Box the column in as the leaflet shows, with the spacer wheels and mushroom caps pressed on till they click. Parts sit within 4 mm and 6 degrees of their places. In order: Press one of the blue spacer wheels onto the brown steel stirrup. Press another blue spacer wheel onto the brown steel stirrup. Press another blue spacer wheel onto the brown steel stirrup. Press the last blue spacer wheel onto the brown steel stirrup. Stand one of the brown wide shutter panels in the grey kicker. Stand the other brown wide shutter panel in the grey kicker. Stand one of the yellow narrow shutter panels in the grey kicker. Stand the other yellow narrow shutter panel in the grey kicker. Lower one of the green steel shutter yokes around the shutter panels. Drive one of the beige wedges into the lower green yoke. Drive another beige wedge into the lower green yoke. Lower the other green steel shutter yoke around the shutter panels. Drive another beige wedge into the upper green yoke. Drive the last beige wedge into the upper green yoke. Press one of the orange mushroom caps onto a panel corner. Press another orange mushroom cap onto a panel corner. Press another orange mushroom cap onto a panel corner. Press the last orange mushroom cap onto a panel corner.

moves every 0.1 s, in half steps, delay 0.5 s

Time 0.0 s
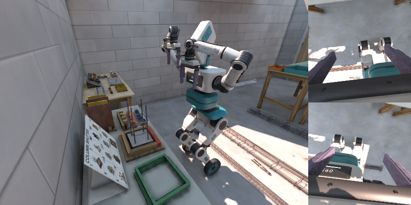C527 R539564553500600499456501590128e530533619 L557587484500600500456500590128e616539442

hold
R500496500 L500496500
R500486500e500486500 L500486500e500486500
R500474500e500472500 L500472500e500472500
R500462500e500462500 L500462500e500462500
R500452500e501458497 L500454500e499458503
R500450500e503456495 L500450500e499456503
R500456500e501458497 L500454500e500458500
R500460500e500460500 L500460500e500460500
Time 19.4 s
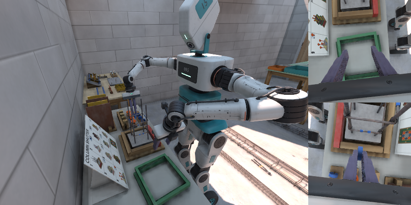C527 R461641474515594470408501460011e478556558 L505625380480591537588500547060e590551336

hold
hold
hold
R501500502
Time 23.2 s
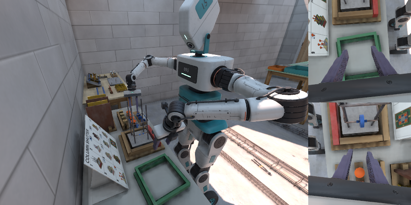C527 R457641492502594466400500495036e491556578 L505625380480590538588500547060e590550336

R499508574500568500500
R500506576499568498500
R500508576499566498500
R500518571502566499500
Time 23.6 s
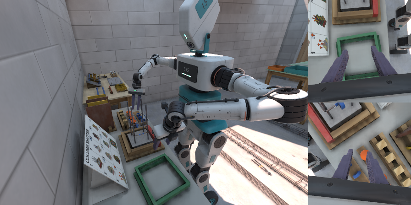C527 R457643508485594469410500544036e505557590 L505625380480590538588500547060e590550336

R499528568502564499500
R500548563500550500500
R502566556500532500500
R504566537500514500500
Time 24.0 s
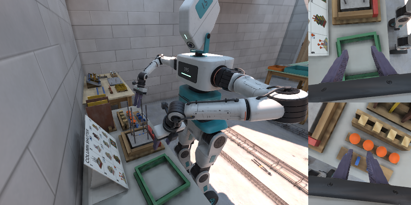C527 R458645525472594480444501583036e517558597 L505625380480590538588500547060e590550336

R505554515
R503530503
hold
R500500500
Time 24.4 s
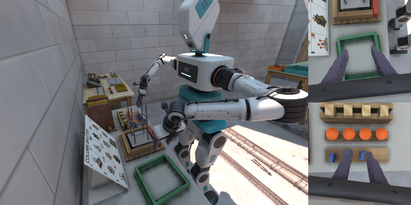C527 R458655539467594493479500598036e520558598 L505625380480590538588500547060e590550336

hold
R500504500
R497526499
R495548497
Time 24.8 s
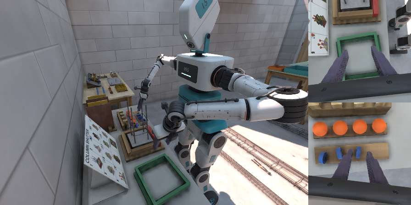C527 R459663541467594493480500598036e518559597 L505625380480590538588500547060e590550336

R497548497500498500500
R499536496500498500464
R499522498
R499510498
hold
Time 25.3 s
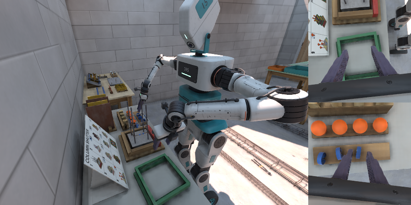C527 R458668540467594493480500598036e514560595 L505625380480591537588500547060e590550336

hold
hold
R498470501
R499436498500502500500
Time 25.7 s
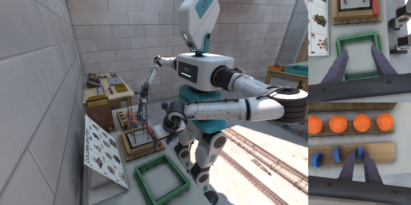C527 R458674540467594492479500598011e510562593 L505625380480591538588500547060e590550336

R513412477500510500500
R526406451500520500500
R541428427502536499500
R552456407501550497500e404510443
R555470398500556500500e372512405
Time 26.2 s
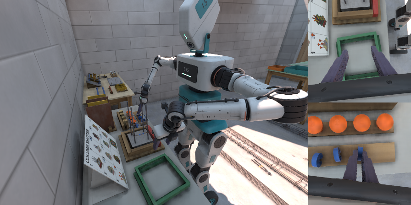C527 R458669540467594493479500598011e514560595 L505625380480591538588500547060e590550336

R554474396500556500500e368512379
R556476395500556500500e379518355
R556478395500554500500e401522345
R552486401499538498500e432522358
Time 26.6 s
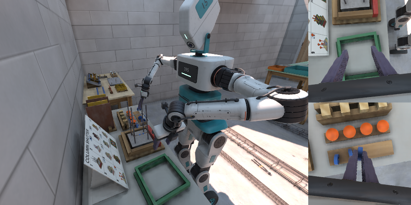C527 R465652527466594500500500600011e506560591 L505625380480591537588500547060e590550336

R545492407497520499500e458520379
R545490412498508501500e473520387
R545488412500504500500e482514388
R543490412500504500500e493512389
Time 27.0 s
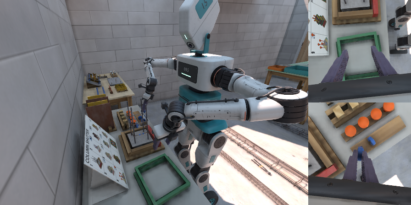C527 R477646504468594515542500591011e479564560 L505625380480591537588500547060e590550336

R542490410498504501500e502512392
R544490410497504499500e510508396
R543490408e517500398
R539492407500502500500e523480396
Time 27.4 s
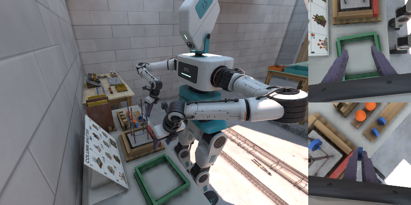C527 R487643483471594519555500584011e472568533 L505625380480591537588500547060e590551336

R533494407498506501500e530484404
R510496408498514501500e531496422
R482498413497522499500e529500440
R448502431497536499500e519498462
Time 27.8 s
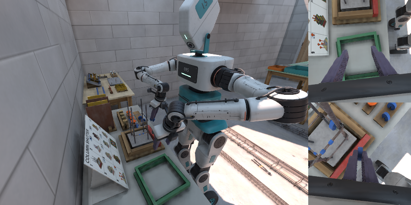C527 R496641463472594520558500582011e474569509 L505626380480591537588500547060e590551336

R423506452498548501500
R412508470496552501500
R413510484497548503500
R429514509499532503500
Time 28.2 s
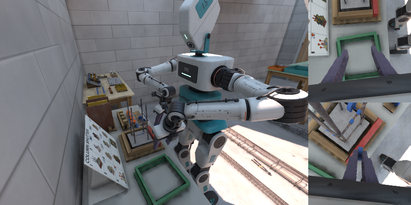C527 R500640442474594523564499577011e480567490 L505625380480591537588500547060e590550336

R453514530499514503500
R473508528
hold
hold
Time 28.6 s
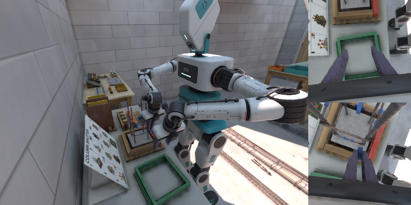C527 R484641433484594530587499549011e483568486 L505625380480591537588500547060e590551336

hold
R497510499
R496518499502500499500 L500500500
R496522499
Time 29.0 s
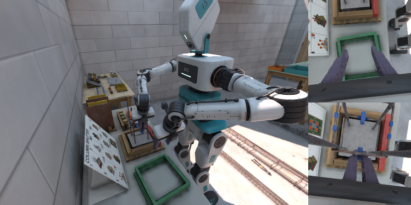C527 R475643437486594531592501540011e480569490 L505625381480591537588500547060e590551336

R496522499
R498520501
R501518502
R499518503
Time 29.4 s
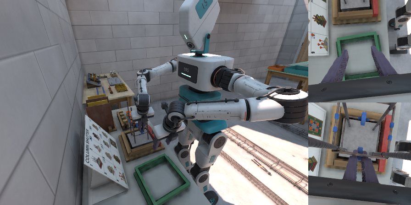C527 R475644436486594531592500540011e481570490 L505625380480591538588500547060e590551336

R497514503
R497510503
R495510504500500500500
hold
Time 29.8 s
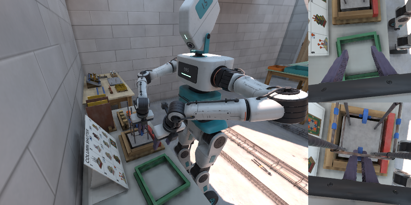C527 R475649436486594532592500540011e482573489 L505625380480590538588500547060e590551336

hold
R497508503500500500515
R497506503
R497504505
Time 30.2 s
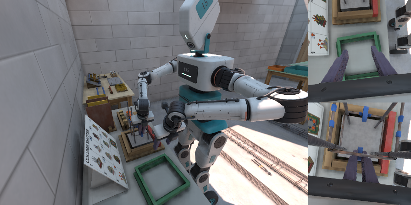C527 R475650436486594531592500540011e482573489 L505625380480590538588500547060e590551336

R497502505
hold
hold
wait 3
R502472499e496480499
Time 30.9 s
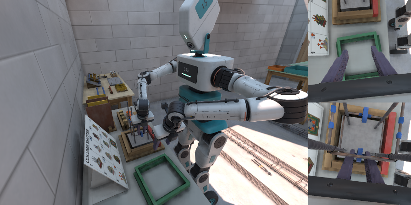C527 R475651437486594531592500540026e481573490 L505625380480591538588500547060e590551336

R512448498500498500500e492468502
R542450486500486500500e501474489
R575466478500470500500e510484478
R594480499500452500500e503490491
R595490534500438500500
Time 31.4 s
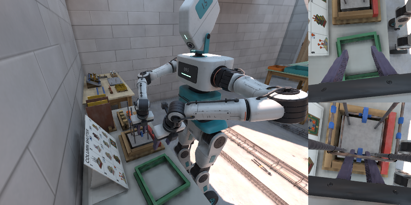C527 R475648437486594531592500540026e481572490 L505625380480590538588500547060e590551336

R571498569499440496500
R543504591495446491500
R504510602493452485500
R472514606494458481500e460490654
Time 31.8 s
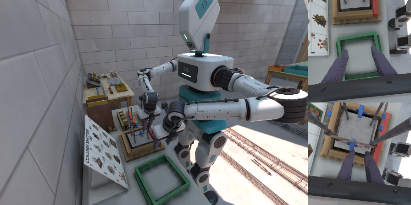C527 R490640434479594527581501559026e481567488 L505626380480590538588500547060e590551336

R456514609495460478500e476482672
R453510608496460480500
R452506604498460480500
R450506603499460479500
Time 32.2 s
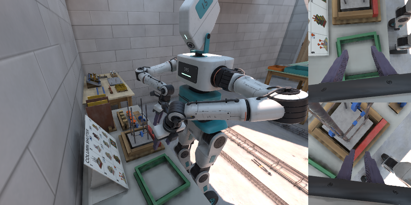C527 R500640453475596512548502588026e474567506 L505625380480590538588500547060e590551336

R448512603500462481500
R448518605501462483510
R447522608501466489500
R446526606501470497500
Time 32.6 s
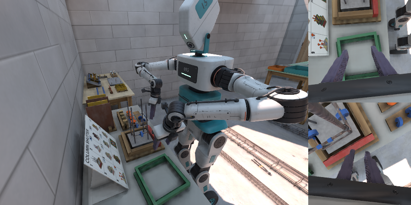C527 R490642476488599502519501598026e473563545 L505625380480590538588500547060e590551336

R457548586502478499500e541496550
R467570559503488501500e520506521
R482570529503494501500
R499556509
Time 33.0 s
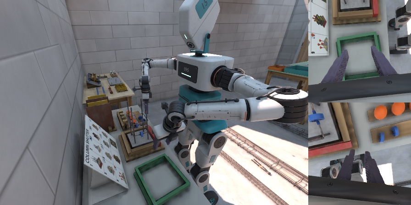C527 R479646500500600499491501600026e487562573 L505625380480590538588500547060e590551336

R503530501
hold
R500502500
hold
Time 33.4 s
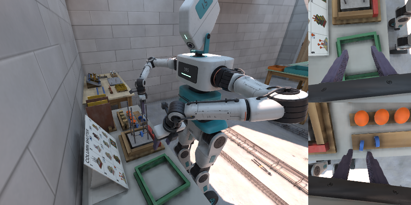C527 R472659514501600500480501598036e493563580 L505625380480590538588500547060e590551336

R500504500
R498526501
R494550502498500501500
R497548503
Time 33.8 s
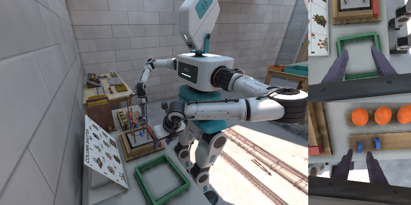C527 R472663514500600500480500598036e493564579 L505625380480590538588500547060e590551336

R501534502500500500464
R500518500
R500506500
hold
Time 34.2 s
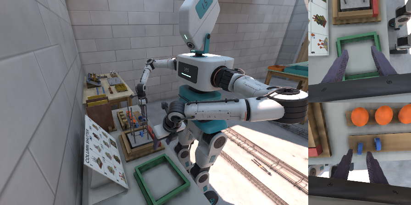C527 R471669515500600500480500598036e492567578 L505625380480591538588500547060e590551336

hold
hold
R500474500
R499442496
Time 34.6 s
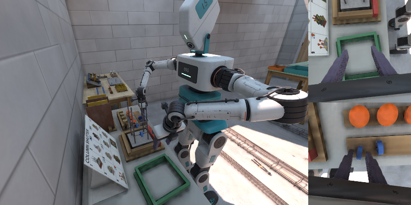C527 R471673515500600500480500598012e491569577 L505625380480591538588500547060e590551336

R495412491
R490396482500498500500e502464508
R484394459500492500500
R479398437502488499500
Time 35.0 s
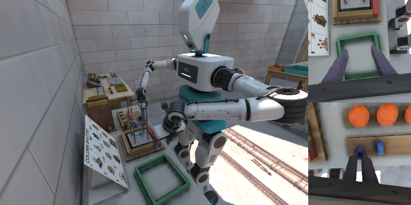C527 R471671515500600499480501598011e491568577 L505625380480591538588500547060e590551336

R473404429502486499500
R468408428499486498500
R470414428499486498500e459466438 Le498500501
R476420426500486500500e461464433
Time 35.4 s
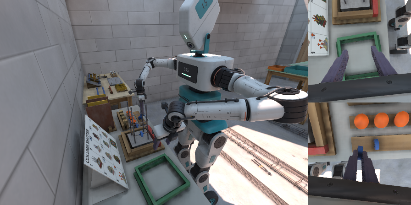C527 R469650510499600499477501597011e492561579 L505625380480590538588500547060e590551336

R488432418501488502500e462466424 Le503500501
R502450411500492500500
R516468406500496500500
R525482401
